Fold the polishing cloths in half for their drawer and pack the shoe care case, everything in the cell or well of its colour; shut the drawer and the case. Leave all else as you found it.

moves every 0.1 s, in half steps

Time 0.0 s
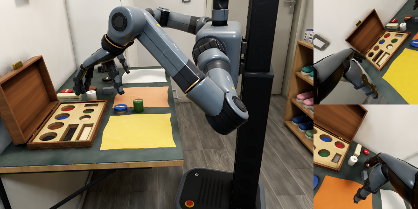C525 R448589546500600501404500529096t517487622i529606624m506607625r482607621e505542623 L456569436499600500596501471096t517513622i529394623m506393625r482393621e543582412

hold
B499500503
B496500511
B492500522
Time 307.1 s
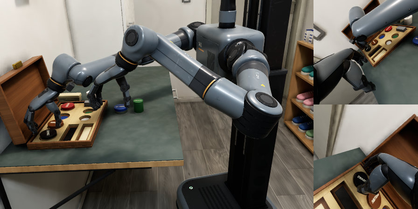C525 R399607454500600501407500463059t517509624i527584625m506584625r484583621e484567530 L461583440499600500599501486072t517498624i528409625m506409625r483409621e555573392

R499468502
R499476502
R501486502
R499492502
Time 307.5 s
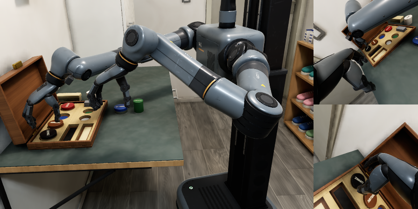C525 R399603455500600501407500463059t517509624i527585625m506584625r484584621e483564530 L461583440499600500599501486072t517498624i528409625m506409625r483409621e555573392

R500498500
hold
R500500500
hold
R501498502t500503500i500499500m500498500r500498500 Lt500498500i500502500m500503500r500503500
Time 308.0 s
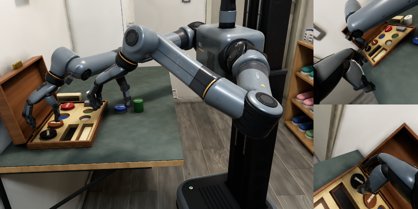C525 R399603454500600501407500463059t517509624i527585625m506584625r484584621e483564530 L461583440499600500599501486072t517498624i528409625m506409625r483409621e555573392

R504498516500504500500i500500499m500499500e481508534 Lt500496500i500504500m500505500r500505500
R506496533500508500500t501510499i500496499m500497499 Lm500505500
R513496559500510500500t500501500i500498500m500499500 Lt500496500i500504500m500504500r500504500
R519492577500514500500 Lt500499500i500499500m500501500
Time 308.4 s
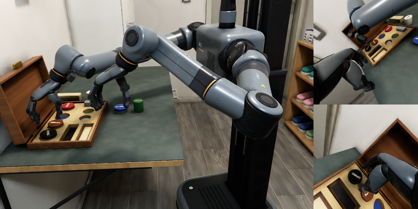C525 R401602461499600501405500468050t517515623i527582624m506582624r484582621e477568543 L461583440499600500599501486064t517494624i527413625m506414625r484414621e555573392

R520490594500520500500 Lt500494500i500503500m500502500
R520490603501522498500 Lt500499500i500501500m500501500
R519494608501526498500e494524594 Lt500496500i500502500m500502500
R516498612501530498500e499518589 Lt501488499i500507499m500504499
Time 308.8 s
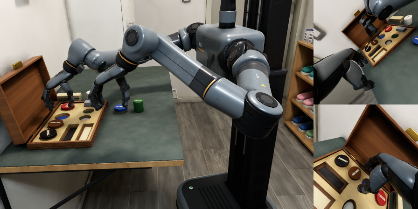C525 R405600484499600501401499485054t517512624i527582625m506582625r484582621e474576565 L461583440499600500599501486059t517491624i527415625m506416625r484415621e555573392

R511500613501532498500 Lt500501500i500501500m500499500
R506500609501532498500 Lt500503500m500499500
R504500609501534498500
R504500609501534496500 Lm500499500
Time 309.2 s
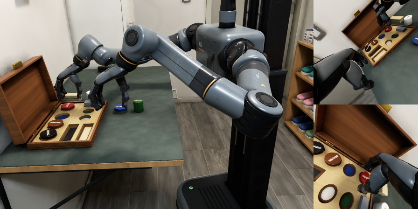C525 R407600508499600500400499510054t517512624i527582625m506582625r484582621e476581582 L461583440499600500599501486058t517490624i527416625m506416625r484415621e555573392

R504496609502532499500
R504494611502534499500e518500563
R506494609501534498500
R506494609501534498500
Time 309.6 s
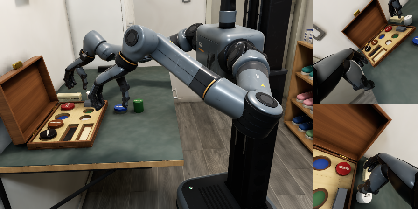C525 R408599532500600501406500534054t517512624i527582625m506582625r484582621e480582596 L461583440499600500599501486059t517491624i527416625m506415624r484415621e555573392

R506496609501532498500
R506500609501532498500
R505502607502534499500e528496549
R505502607502534501500 L501500502
